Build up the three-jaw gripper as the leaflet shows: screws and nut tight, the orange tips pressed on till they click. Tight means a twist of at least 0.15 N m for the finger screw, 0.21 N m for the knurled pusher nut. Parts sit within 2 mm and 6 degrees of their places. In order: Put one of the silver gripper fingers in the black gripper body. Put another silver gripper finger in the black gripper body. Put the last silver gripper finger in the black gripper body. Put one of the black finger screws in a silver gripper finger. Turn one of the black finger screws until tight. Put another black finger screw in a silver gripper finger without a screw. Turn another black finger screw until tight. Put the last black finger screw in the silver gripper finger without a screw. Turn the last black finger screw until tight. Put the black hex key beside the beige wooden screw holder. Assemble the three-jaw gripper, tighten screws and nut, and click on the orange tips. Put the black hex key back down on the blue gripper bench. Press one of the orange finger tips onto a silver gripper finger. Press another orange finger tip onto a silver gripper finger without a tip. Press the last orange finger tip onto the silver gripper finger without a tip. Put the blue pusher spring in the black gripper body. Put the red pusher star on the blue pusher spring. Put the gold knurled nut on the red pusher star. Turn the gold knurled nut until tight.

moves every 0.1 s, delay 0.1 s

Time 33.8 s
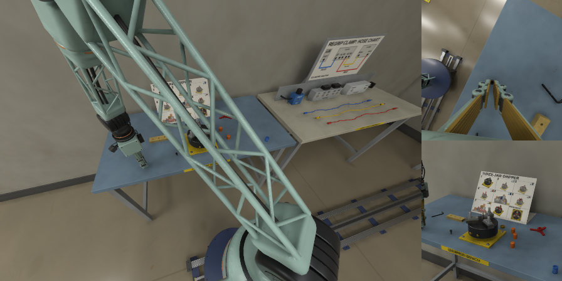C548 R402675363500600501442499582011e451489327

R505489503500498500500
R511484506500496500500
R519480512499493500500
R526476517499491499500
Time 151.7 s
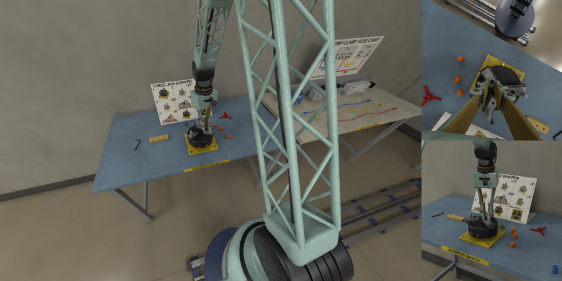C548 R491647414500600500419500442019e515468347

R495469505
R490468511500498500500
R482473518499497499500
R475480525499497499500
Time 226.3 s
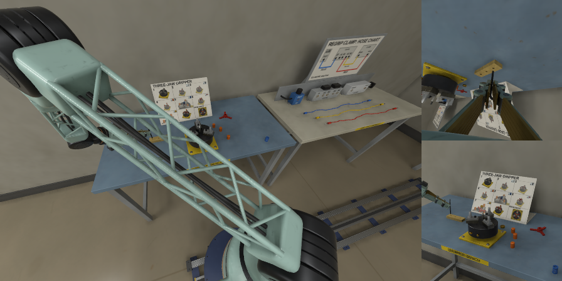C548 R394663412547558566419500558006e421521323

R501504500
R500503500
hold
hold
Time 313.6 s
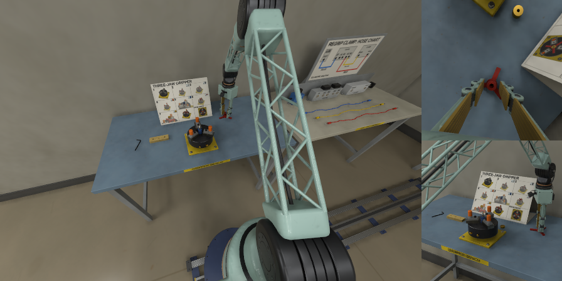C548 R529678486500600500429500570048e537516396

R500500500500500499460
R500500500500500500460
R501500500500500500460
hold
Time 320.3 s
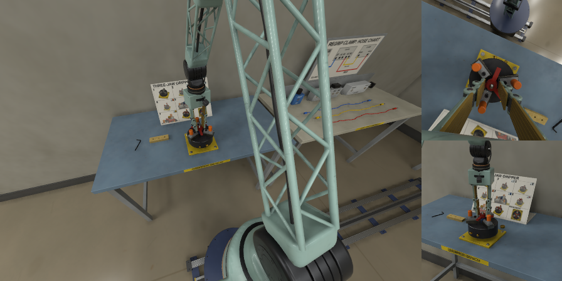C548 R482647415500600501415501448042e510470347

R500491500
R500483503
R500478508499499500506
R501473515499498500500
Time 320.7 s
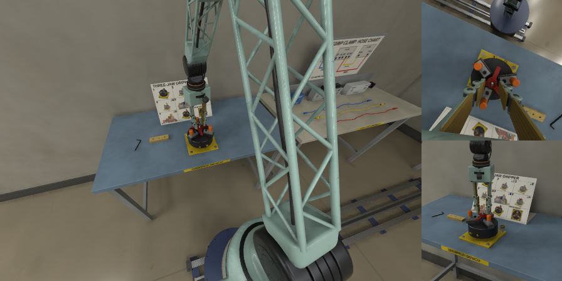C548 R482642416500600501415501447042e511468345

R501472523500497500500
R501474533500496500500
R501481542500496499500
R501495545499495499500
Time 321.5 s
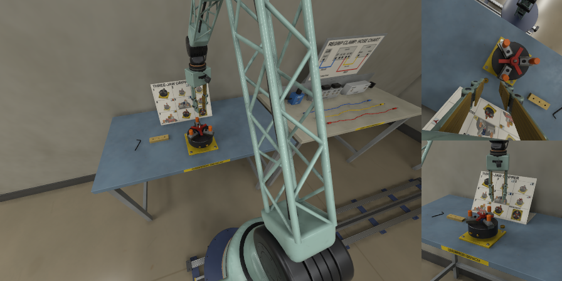C548 R482635445501600498423499437048e513476357

R500553516502495500500
R500552511503495501500
R500548510503496501500
R501540506502497500500
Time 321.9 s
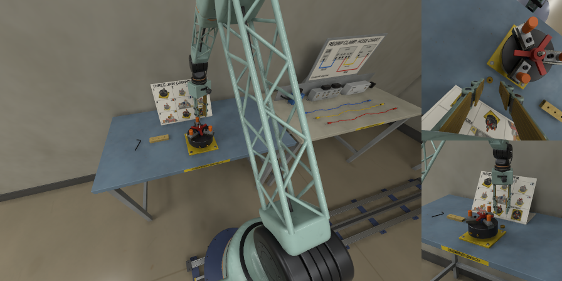C548 R483660453500600499428499431048e509493374

R500534504502498500500
R500526503
R500518501
R500512500501499500500
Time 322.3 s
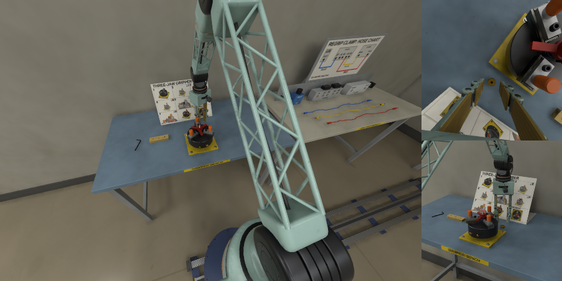C548 R483671454501600500429500429048e508499378

R500509500
R500506500
R500503499
hold
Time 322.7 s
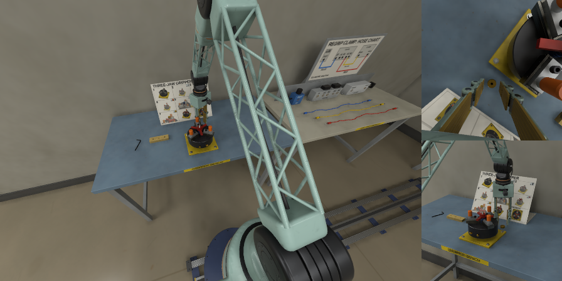C548 R483674454501600500430501429048e507501380

hold
R500500500
hold
R500501500
R500503500
R500506501
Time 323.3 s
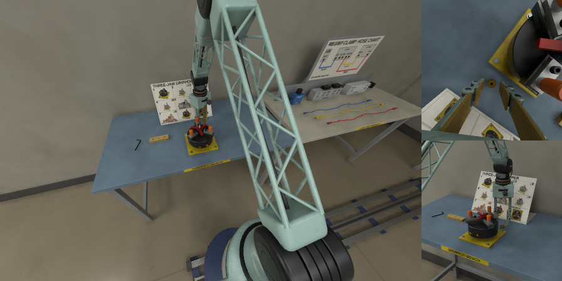C548 R483674454501600500430501429048e507501380

R500509501
R500511501500501501500
R500509500
R500506500
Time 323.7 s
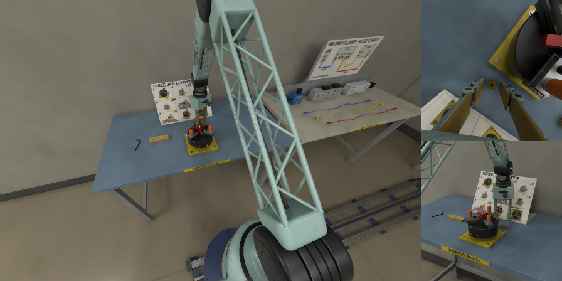C548 R483679454500600500429500429048e507504382

hold
hold
hold
R500500500500500500460
R500500500500500500460
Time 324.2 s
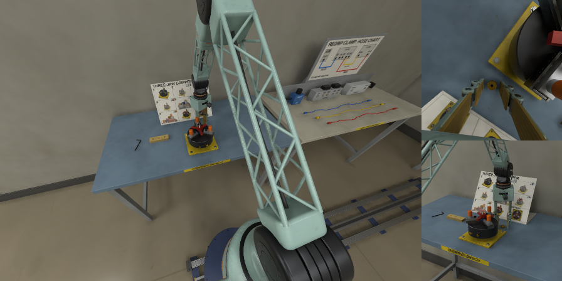C548 R483680454500600500429500429048e506504382

R500500500500500500460
R500500500500500500462
hold
hold
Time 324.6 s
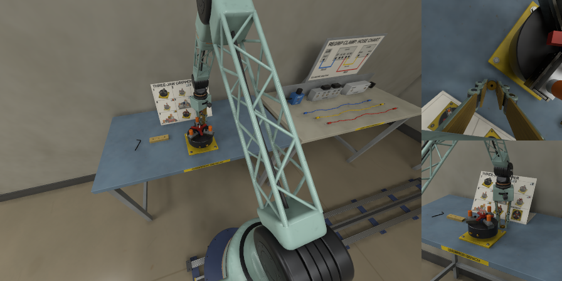C548 R483680454500600500429500429027e506504382

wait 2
R500497500
R500493499500499500500
R500484498500496500500
R500475498500492500500
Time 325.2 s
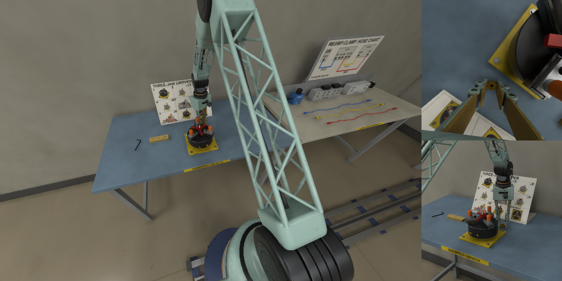C548 R483676454500600501431500427027e507502380

R500463496499486500500
R499453495499481500500
R499446493499476499500
R500444490499472499500
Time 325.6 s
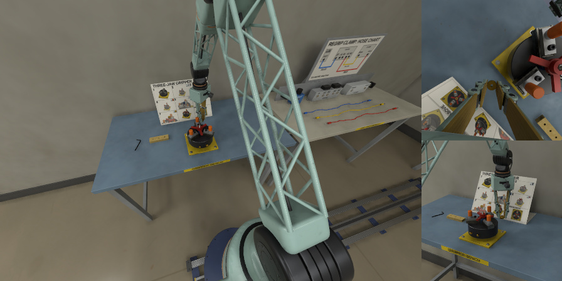C548 R482657452499600501454501411027e510489371

R500448484498470499500
R499455477498469500500
R498467467499468500500
R499477458499468499500
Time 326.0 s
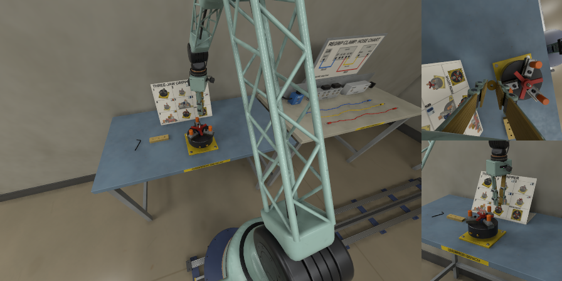C548 R482638444499600501494501400027e512479360

R499488452498470499500
R498496451498473499500
R498503457497478500500
R499505467497483500500
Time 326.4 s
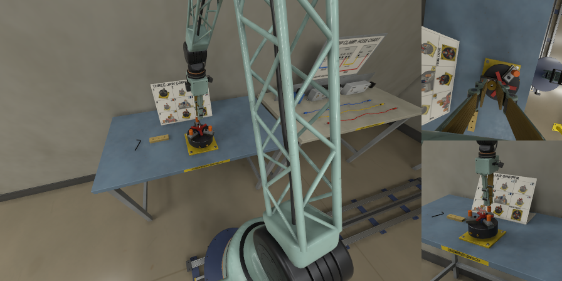C548 R482634421500600502541502409027e513466343

R500508480497489500500
R500508488498494500500
R500508495
R500507499
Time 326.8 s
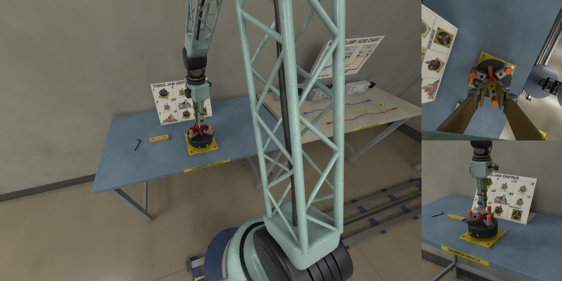C548 R482637415500600500551500414027e513465341

R500505501
R500503501
hold
hold
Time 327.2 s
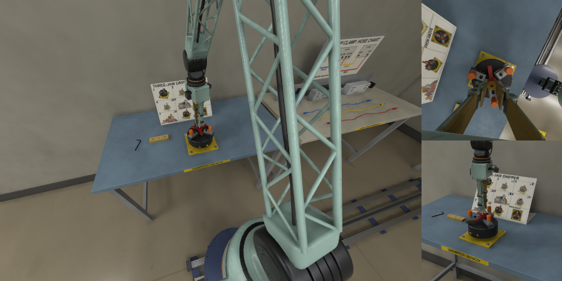C548 R482639415499600500551500414027e512466343

hold
R500500499
R500501499
R500502500
R500504500
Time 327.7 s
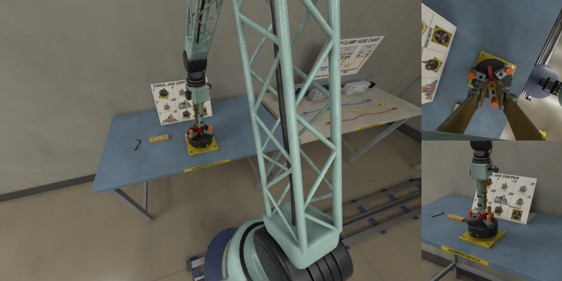C548 R482639415499600500551500414027e512466343

R500505500
R500505500
R500504500
R500505500
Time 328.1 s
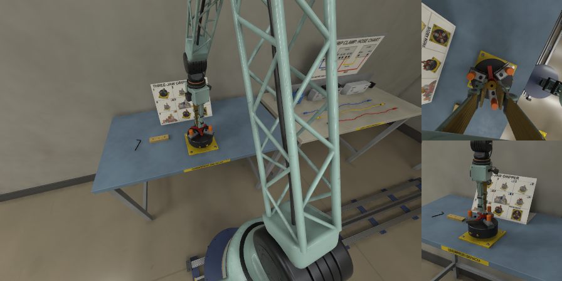C548 R482641415500600500551500414027e512467344

R500504499
R500503500
hold
hold
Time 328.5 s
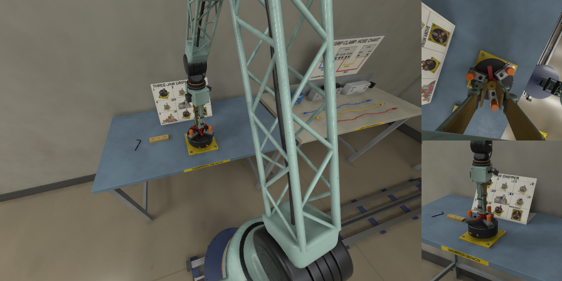C548 R482643415499600500551500414027e511468345

R500501500500517500500
R500500500500533499500
R500500500500539499500
R500500500500540500500
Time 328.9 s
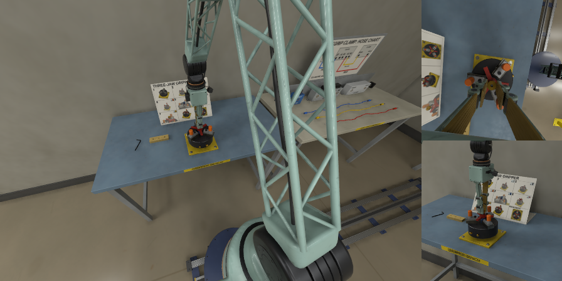C548 R482643415501600500512500401027e511468345

R500500500500540501500
R500500499500540500500
R500500499500541500500
R500500499500541500500
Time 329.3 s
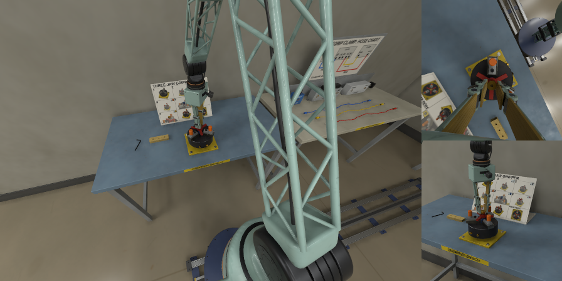C548 R482643415500600500452500413027e511468345

R500500499500540500500
R500500499500540500500
R500500499500540500500
R500500499500540500500
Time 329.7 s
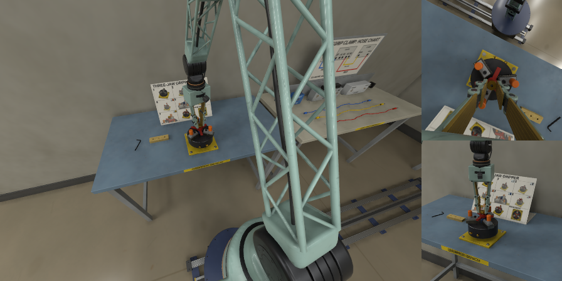C548 R482643415500600500409500458027e511468345

R500500499500540500500
R500500499500540500500
R500500499500540501500
R500500499500540501500
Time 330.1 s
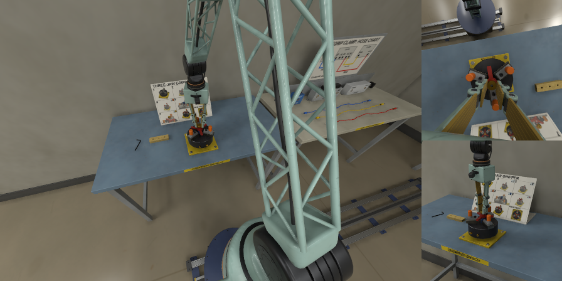C548 R482643415500600500401500511027e511468345

R500500499499539500500
R500499499499538501500
R500499499500538501500
R500499499500539500500
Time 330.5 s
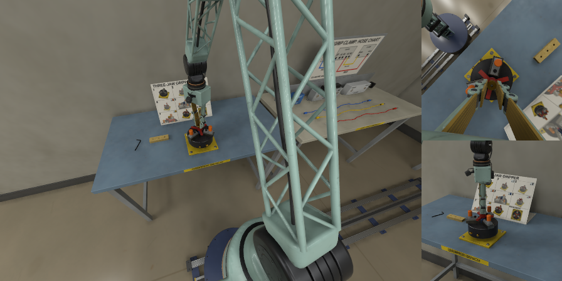C548 R482643415500600500430500571027e511468345

R499500499500539500500
R499500499500538501500
R499500499500538501500
R500500499500539500500
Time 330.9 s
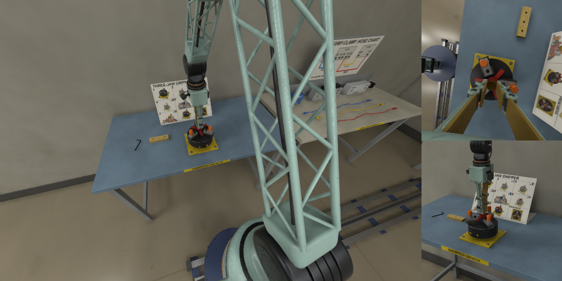C548 R482643415500600500475500597027e511468345

R500500500500539500500
R499499500500538501500
R499499500500538501500
R499500500500538500500
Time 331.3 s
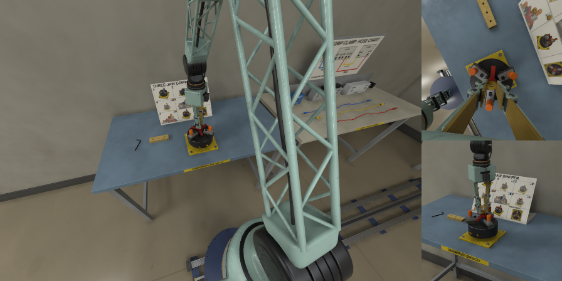C548 R482643415500600500534500594027e511468345

R500499500500539500500
R500499500500538501500
R500499500500525501500
R499499500500509500500
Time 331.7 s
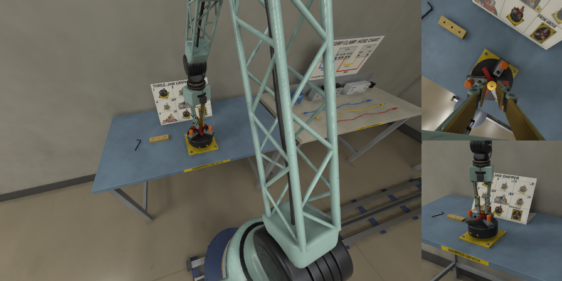C548 R482643415500600500579500561027e511468345

hold
hold
R500499500500498500514
R500500500500494500510
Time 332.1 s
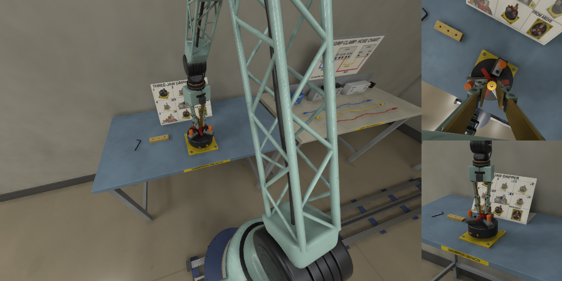C548 R482643415500600500581500558027e511468345

R500500500500481500500
R500500500500467500500
R500500500500460500500
R500500500500460500500
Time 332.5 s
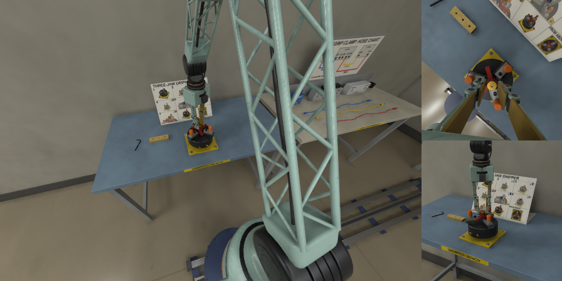C548 R482643415500600500548500588038e511468345

R500500500500460500500
R500500500500460500500
R500500500500461500500
R500500500500461500500
